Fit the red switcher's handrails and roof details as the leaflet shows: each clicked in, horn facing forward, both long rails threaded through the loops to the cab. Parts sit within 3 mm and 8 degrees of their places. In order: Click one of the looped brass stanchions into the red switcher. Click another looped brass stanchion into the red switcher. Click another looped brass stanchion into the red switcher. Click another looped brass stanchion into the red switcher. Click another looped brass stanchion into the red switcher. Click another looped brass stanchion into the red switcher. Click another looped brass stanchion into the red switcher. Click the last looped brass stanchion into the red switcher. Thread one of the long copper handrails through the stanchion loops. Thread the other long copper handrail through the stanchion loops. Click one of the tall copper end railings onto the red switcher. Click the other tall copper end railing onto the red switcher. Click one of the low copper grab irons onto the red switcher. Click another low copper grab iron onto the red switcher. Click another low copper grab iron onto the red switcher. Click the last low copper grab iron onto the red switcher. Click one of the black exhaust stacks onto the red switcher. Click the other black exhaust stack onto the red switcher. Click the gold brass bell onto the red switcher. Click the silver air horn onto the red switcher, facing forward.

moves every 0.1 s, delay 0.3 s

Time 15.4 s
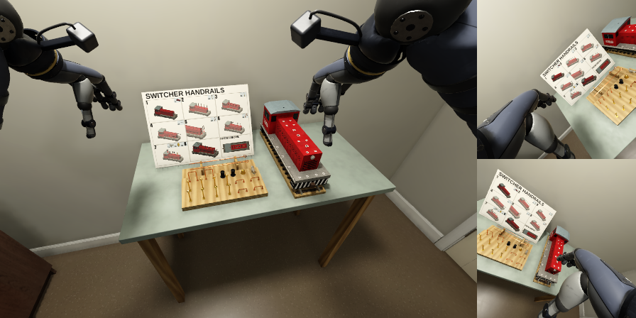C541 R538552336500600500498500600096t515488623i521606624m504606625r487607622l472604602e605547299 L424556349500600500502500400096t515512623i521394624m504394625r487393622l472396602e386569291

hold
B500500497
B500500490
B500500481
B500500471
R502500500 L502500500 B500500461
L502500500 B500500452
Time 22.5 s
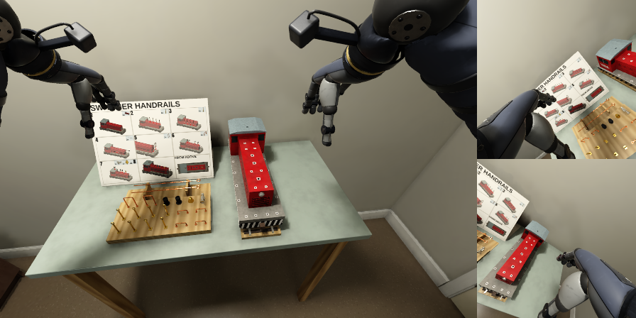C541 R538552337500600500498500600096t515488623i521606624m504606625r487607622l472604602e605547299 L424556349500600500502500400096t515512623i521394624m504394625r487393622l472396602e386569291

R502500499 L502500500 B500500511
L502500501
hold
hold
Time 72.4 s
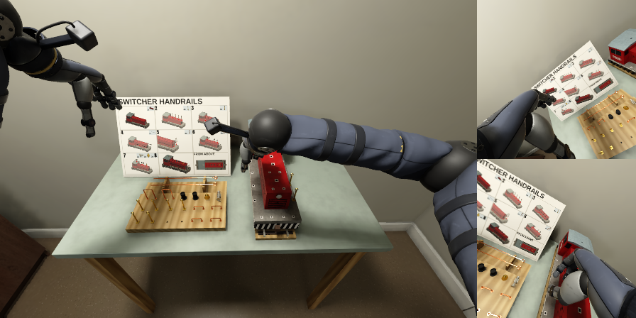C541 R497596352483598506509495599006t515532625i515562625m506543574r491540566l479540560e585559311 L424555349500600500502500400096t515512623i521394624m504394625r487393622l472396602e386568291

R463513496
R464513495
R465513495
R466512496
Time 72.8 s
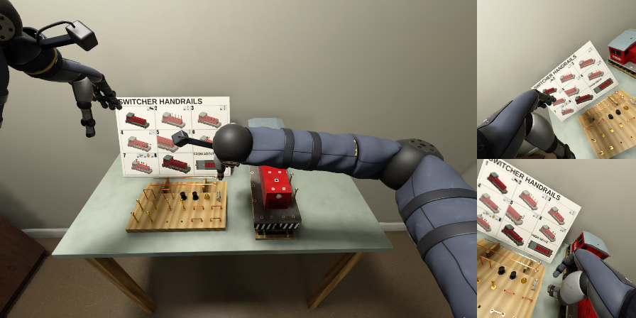C541 R483601351483598506509495600006t515532625i515562625m506543574r491540566l479540560e569561315 L424555349500600500502500400096t515512623i521394624m504394625r487393622l472396602e386568291

R467512496
R469512496
R470511496
R472511496e472509496
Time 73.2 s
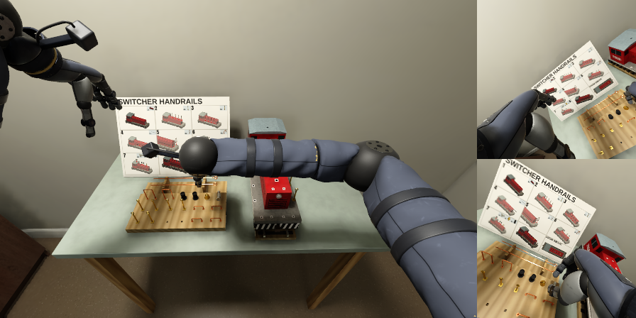C541 R466608349483598506509495600006t515532625i515562625m506543574r491540566l479540560e555563316 L424555349500600500502500400096t515512623i521394624m504394625r487393622l472396602e386568291

R474512496
R476512497
R479512498
R482510499
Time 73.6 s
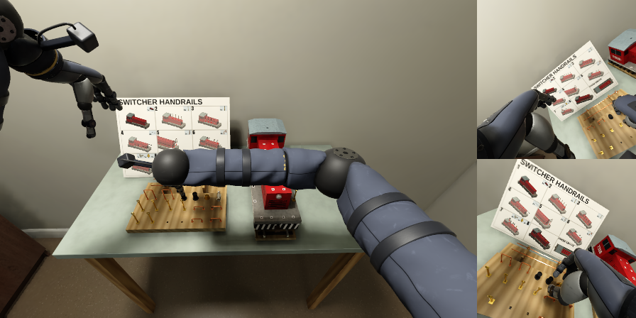C541 R455613347484598506509495600006t515532625i515562625m506543574r491540566l479540560e542568315 L424556349500600500502500400096t515512623i521394624m504394625r487393622l472396602e386569291

R484510499
R486508498
R489507498
R494508499
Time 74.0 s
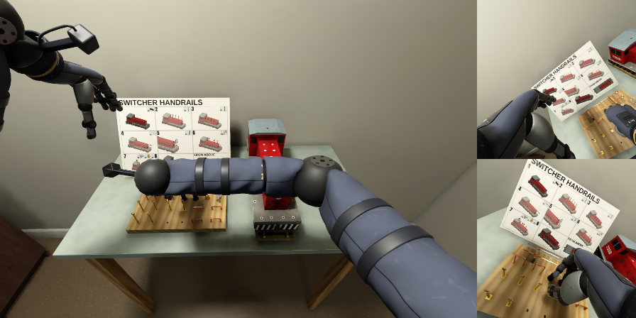C541 R447618347483598506509495599006t515532625i515562625m506543574r491540566l479540560e534570313 L424556349500600500502500400096t515512623i521394624m504394625r487393622l472396602e386569291

R499511500
R501511500
R501509500
R500507500
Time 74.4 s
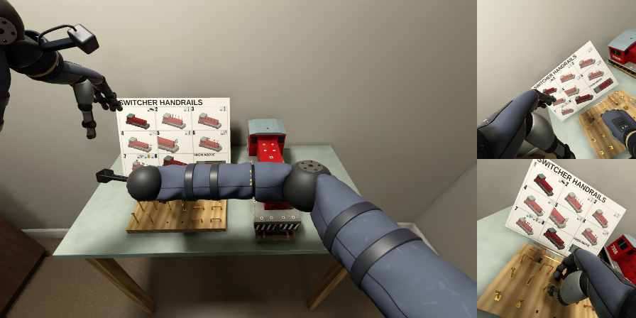C541 R444622346483598506509495599006t515532625i515562625m506543574r491540566l479540560e531571312 L424556349500600500502500400096t515512623i521394624m504394625r487393622l472396602e386569291

R500505500
R500503500
hold
R500501500
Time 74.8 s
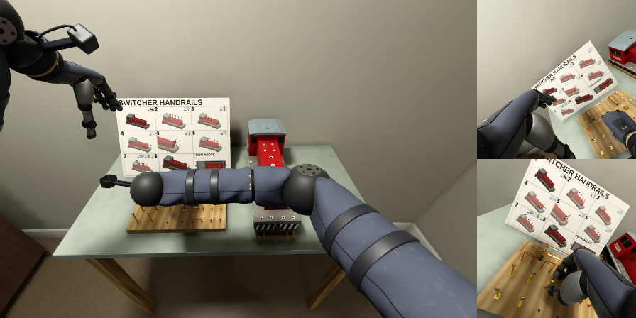C541 R444625346483598506509495599006t515532625i515562625m506543574r491540566l479540560e531573311 L424556349500600500502500400096t515512623i521394624m504394625r487393622l472396602e386569291

hold
hold
hold
R501500500
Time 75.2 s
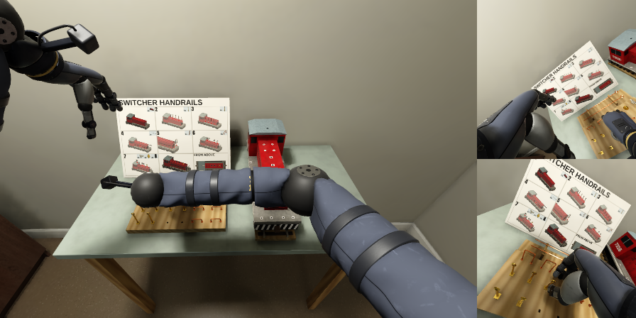C541 R444626346483598506509495599006t515532625i515562625m506543574r491540566l479540560e531573311 L424556349500600500502500400096t515512623i521394624m504394625r487393622l472396602e386569291

R502500500t500505500i500497500
Rt500506500i500496500
Ri500496500
Rt500505500i500495500
Rt500505500i500496500
Rt500505500i500495500
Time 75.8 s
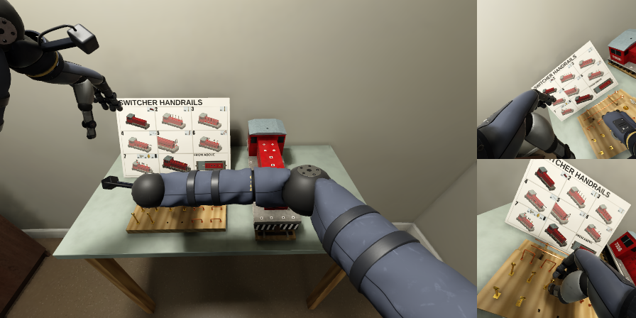C541 R444626346483598506509495599000t515536625i516560625m506543574r491540566l479540560e531573311 L424556349500600500502500400096t515512623i521394624m504394625r487393622l472396602e386569291

Rt500504500i501495500
Rt500503499i500498499
Rt501507497i501494497m500500498r500501498l500500498
Rm500500497r500500497
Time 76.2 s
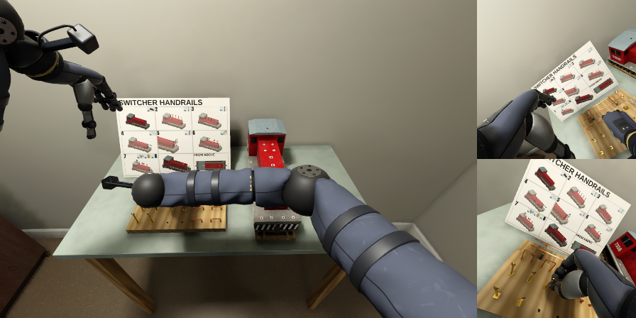C541 R444626346483598507509495599000t515541625i516556626m506543574r491540566l479540560e531573311 L424556349500600500502500400096t515512623i521394624m504394625r487393622l472396602e386569291

Rt501505499i501496499m500500497l500500497
Rm500500497r500500497
R500500500l500500498
Ri500495498m500501498
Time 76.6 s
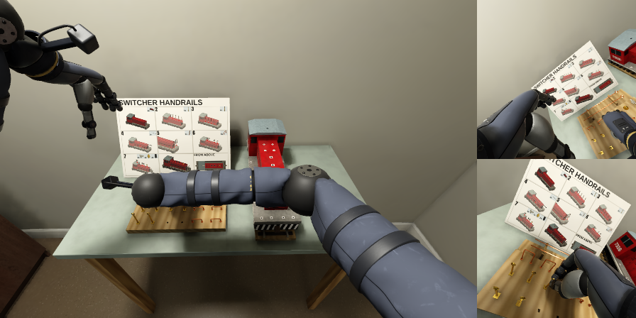C541 R444626346483598506509495599000t515542624i516554625m506543572r491540564l479540558e531573311 L424556349500600500502500400096t515512623i521394624m504394625r487393622l472396602e386569291

R500497500r499501499
R500493500
R500490500
R500490500
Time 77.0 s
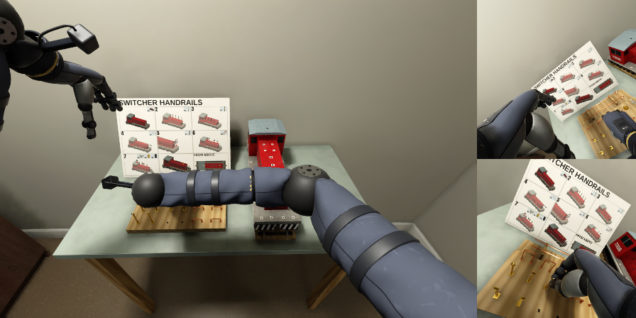C541 R444626346483598506509495599000t515542625i516554625m506544569r491540561l479540556e531573311 L424556349500600500502500400096t515512623i521394624m504394625r487393622l472396602e386569291

R500490500
R501489500
R501487500e501497501
R500486500
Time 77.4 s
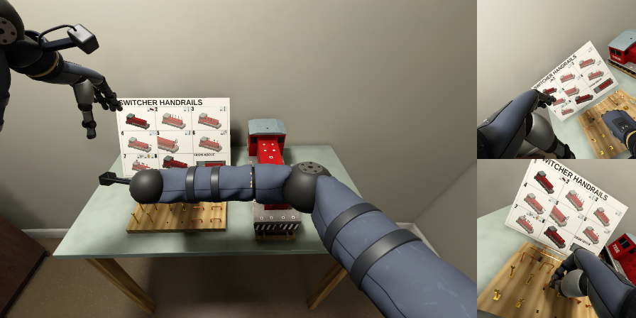C541 R444622347483598506509495599000t515542625i516554625m506544568r490541561l479540556e531571312 L424556349500600500502500400096t515512623i521394624m504394625r487393622l472396602e386569291

R502485501
R505484501
R512486502
R518489502
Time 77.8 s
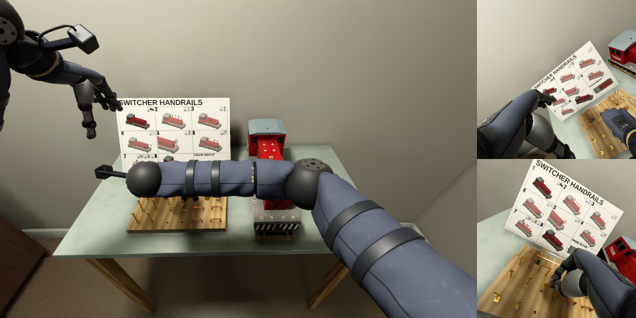C541 R444616347483598507509495599000t515542625i516554625m506544568r490541561l479540556e532568312 L424556349500600500502500400096t515512623i521394624m504394625r487393622l472396602e386569291

R523490503
R524489504
R525488505e525485506
R526488504e526482505
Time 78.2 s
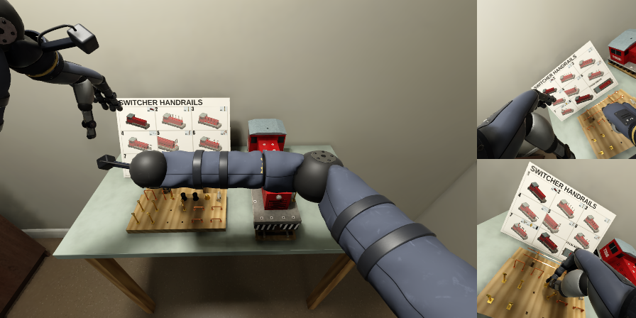C541 R452610348483598507509495599000t515542625i516554625m506544568r490541561l479540556e539566314 L424556349500600500502500400096t515512623i521394624m504394625r487393622l472396602e386569291

R528488504
R529487504
R529487505
R529486507
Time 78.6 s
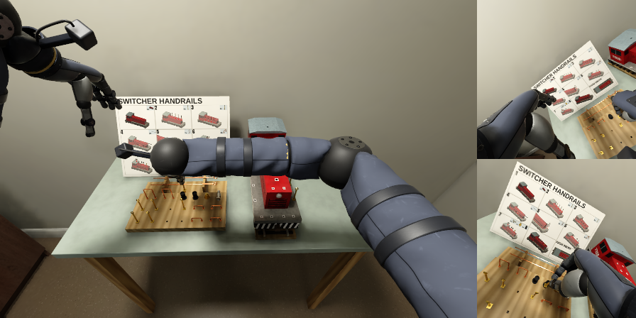C541 R461605349483598507509495599000t515542625i516554625m506544568r490541561l479540556e550559316 L424555349500600500502500400096t515512623i521394624m504394625r487393622l472396602e386568291

R530486508
R530485508
R531485509
R531485510
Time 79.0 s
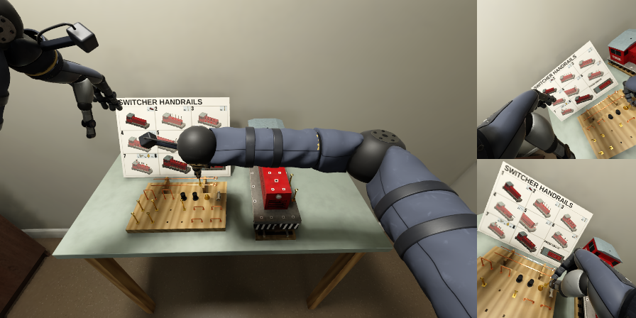C541 R474599352483598507509495599000t515542625i516554625m506544568r490541561l479540556e563556316 L424556349500600500502500400096t515512623i521394624m504394625r487393622l472396602e386569291

R531486509
R531485509
R532485509
R532485510t500505498i500497499e527499491
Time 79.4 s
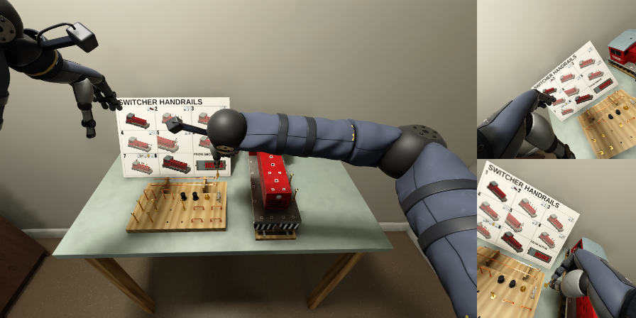C541 R489592356483598507509495599000t515542625i516554625m506544568r490541561l479540556e575553314 L424556349500600500502500400096t515512623i521394624m504394625r487393622l472396602e386569291

R532488510e524505491
R532492511
R533496512
R533497512
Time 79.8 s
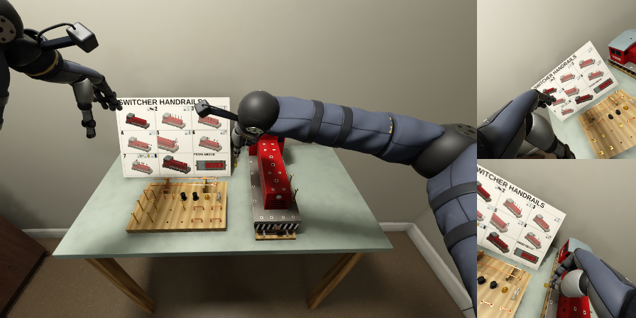C541 R501587360483598507509495599000t515542625i516554625m506544568r490541561l479540556e586553310 L424556349500600500502500400096t515512623i521394624m504394625r487393622l472396602e386569291

R532499512
R531498512
R530499512
R530500512
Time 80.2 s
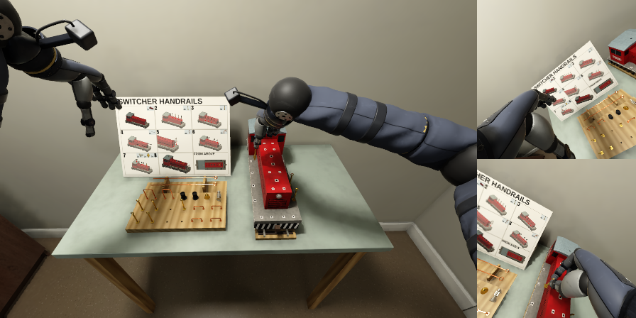C541 R517584366483598507509495599000t515542624i516555625m506544568r490541561l479540556e596552305 L424555349500600500502500400096t515512623i521394624m504394625r487393622l472396602e386568291

R528504510
R525508508
R521514507
R519517506
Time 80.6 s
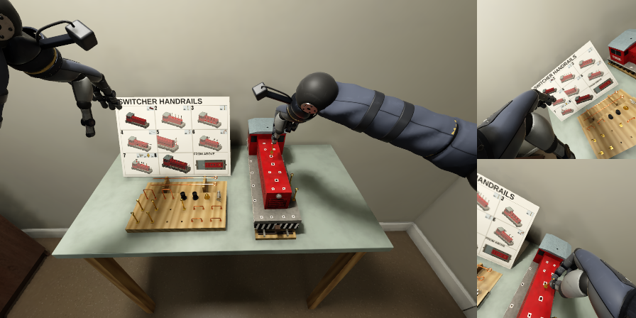C541 R529584370483598507509495599000t515542624i516555625m506544568r490541561l479540556e604554300 L424555349500600500502500400096t515512623i521394624m504394625r487393622l472396602e386568291

R517518505
R515517504
R509517502
R504517501
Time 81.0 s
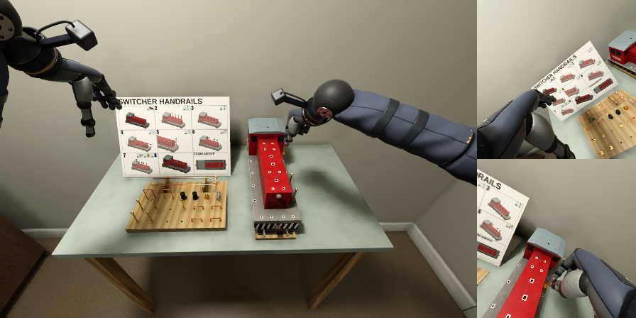C541 R538591373483598506509495600000t515542624i516555625m506544568r490541561l479540556e609557297 L424555349500600500502500400096t515512623i521394624m504394625r487393622l472396602e386568291

R501517500
R500515500
R500513500
R499511499
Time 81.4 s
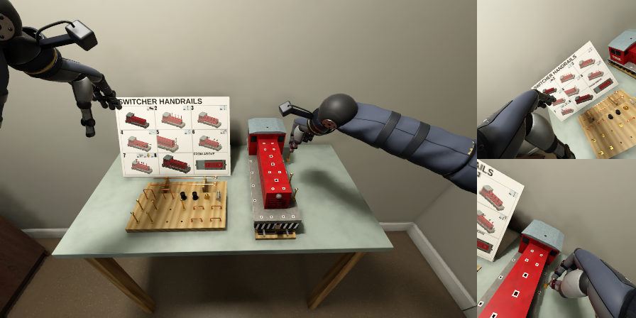C541 R541599374483598506509495599000t515542624i516555625m506544568r490541561l479540556e610560295 L424555349500600500502500400096t515512623i521394624m504394625r487393622l472396602e386568291

R499510499
R500510500
R500507500
R500504500t502505499
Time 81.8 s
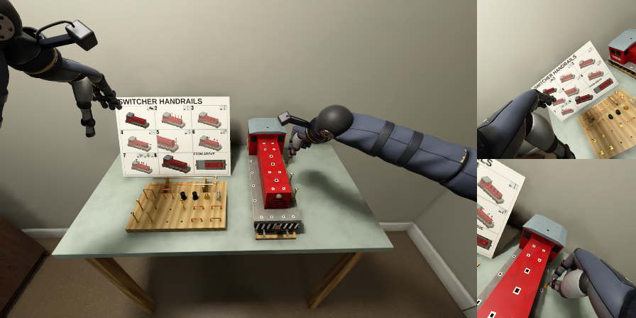C541 R541604374483598507509495599000t515542624i516555625m506544568r490541561l479540556e610562295 L424555349500600500502500400096t515512623i521394624m504394625r487393622l472396602e386568291

R500502500
R500501500
hold
hold
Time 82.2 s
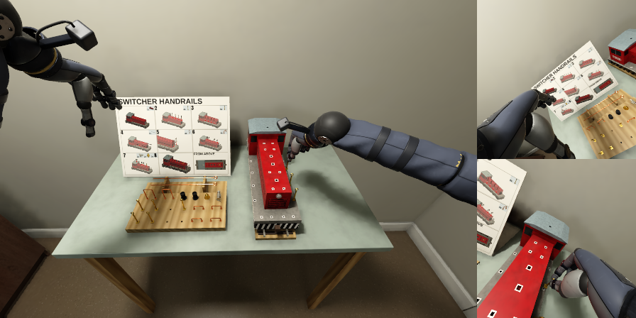C541 R541606374483598506509495599000t515542625i516555625m506544568r490541561l479540556e610563295 L424555349500600500502500400096t515512623i521394624m504394625r487393622l472396602e386568291

R500501499
R501502498
R501503498
hold
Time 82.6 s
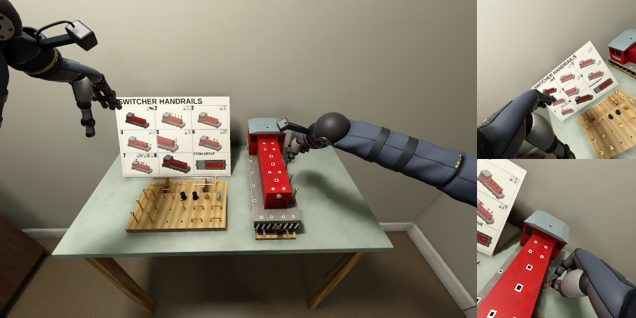C541 R541607374483598506509495599000t516543625i516555625m506544568r490541561l479540556e610564295 L424555349500600500502500400096t515512623i521394624m504394625r487393622l472396602e386568291

R500502500
R500503500
R500503500
R500503500
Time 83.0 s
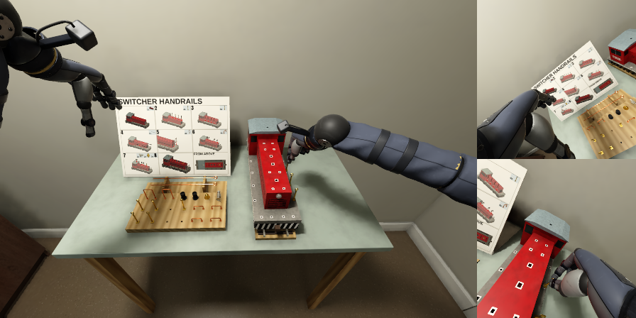C541 R541608374483598507509495599000t516543625i516555625m506544568r490541561l479540556e610564294 L424555349500600500502500400096t515512623i521394624m504394625r487393622l472396602e386568291

hold
R500501500
hold
Rt500504498i501496499
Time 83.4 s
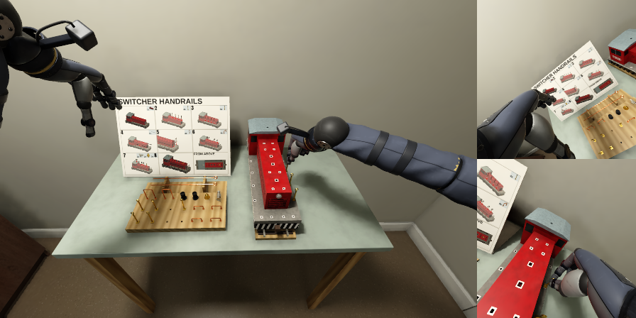C541 R541609374483598506509495599000t516543625i516555625m506544568r490541561l479540556e610565294 L424555349500600500502500400096t515512623i521394624m504394625r487393622l472396602e386568291

hold
hold
R500501500
R500502500
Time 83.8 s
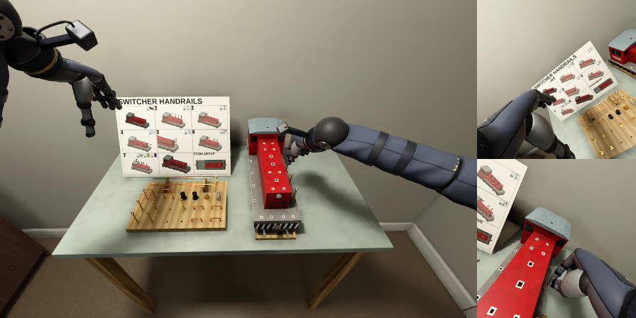C541 R541609374483598506509495599000t515543624i516555626m506544568r490541561l479540556e610565294 L424555349500600500502500400096t515512623i521394624m504394625r487393622l472396602e386568291

R500503500
R500502500
R500502500
R500503501
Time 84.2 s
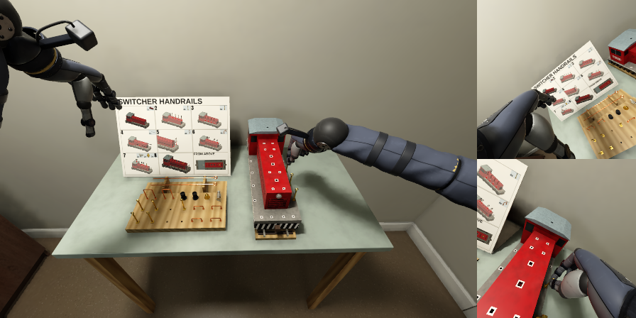C541 R541610374483598507509495599000t515543624i517555626m506544568r490541561l479540556e610565294 L424555349500600500502500400096t515512623i521394624m504394625r487393622l472396602e386568291

R500504501
hold
R500503500
hold
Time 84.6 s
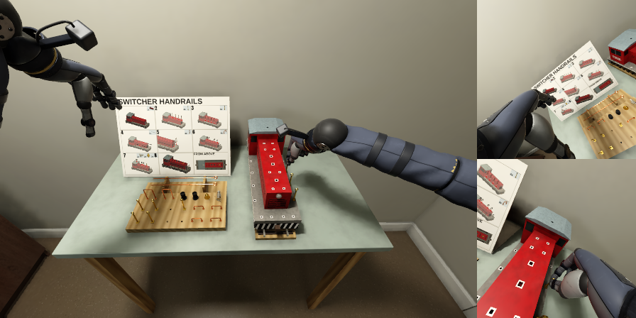C541 R541610374483598507509495599000t515542624i517555625m506544568r490541561l479540556e610565295 L424555349500600500502500400096t515512623i521394624m504394625r487393622l472396602e386568291

R500501500t501505499i500495499l500501499
R500500500t501506498i500495498m500500499r500501499
R500498500
R501498500m500500498r500501499l501500499
R501498500t501505499i501496499m500500499
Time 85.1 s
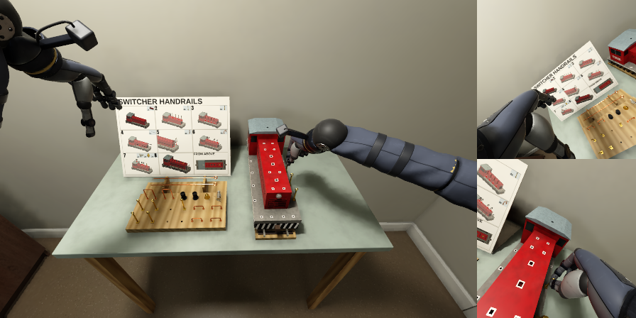C541 R541610374483598507509495599000t515542624i516554626m506544568r490541561l478540555e610565295 L424555349500600500502500400096t515512623i521394624m504394625r487393622l472396602e386568291

Rt500504499i500497499
Rm500500501
Rr500500501l500500501
hold
hold
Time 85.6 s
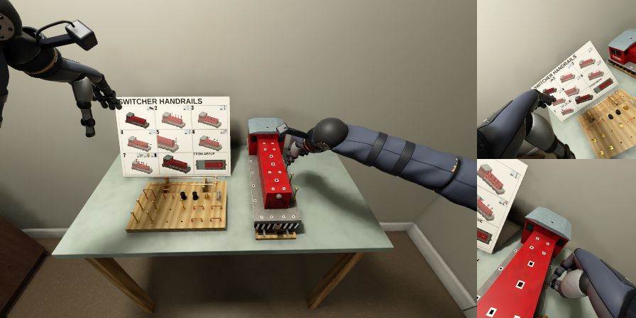C541 R541610374483598506509495599000t515542624i516554625m507544568r490542560l478541555e610565294 L424555349500600500502500400096t515512623i521394624m504394625r487393622l472396602e386568291

R500499500t500502499i500498499
R500500500t500501500i500500501r500500499l500500499
Rt500499500i500502500
Rt500497500i500503500
R500497500t500496500i499504499
R500492500t500491500i499507500m500500501r500500502l500500501
R500485499i499505500m500500502r500498503l501499503
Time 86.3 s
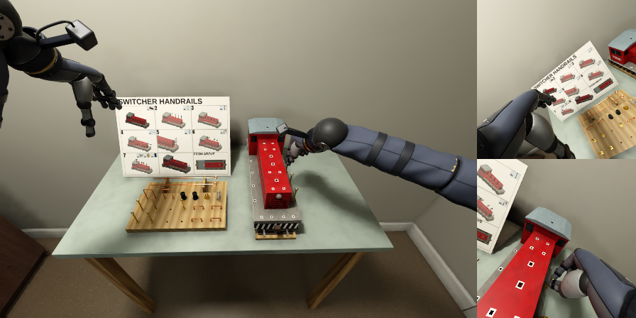C541 R541610374483598507509495599000t515540625i516556625m507544568r490542560l478541554e610565295 L424555349500600500502500400096t515512623i521394624m504394625r487393622l472396602e386568291

R500481499m500500502r500499505
R500487499m500500502r500499503l501499503
R500495500m500500502r500500502l500500502
Rm500500502r500500502l500500502
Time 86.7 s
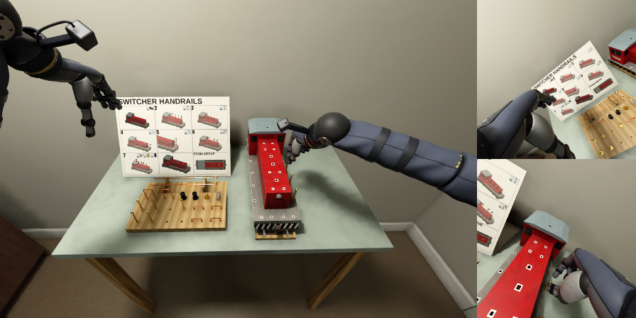C541 R541603374483598507509495599006t515532625i515562625m507544570r490540564l479540557e610563295 L424555349500600500502500400096t515512623i521394624m504394625r487393622l472396602e386568291

Rm500500502
hold
Rm500500502
R499498499
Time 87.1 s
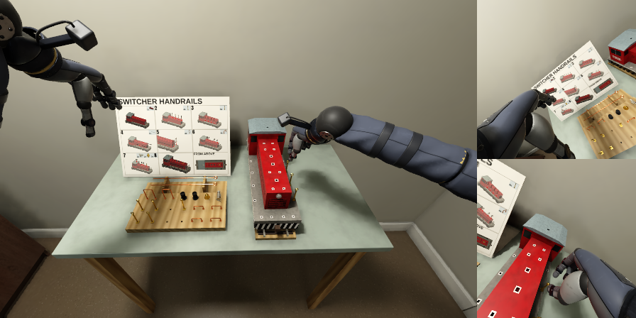C541 R541603374483598507509495599007t515532625i515562625m507544573r490540566l479539559e610562295 L424555349500600500502500400096t515512623i521394624m504394625r487393622l472396602e386568291

R497494498m499499501
R494489496
R492485495
R489484494500500501500
R485487494500500502500
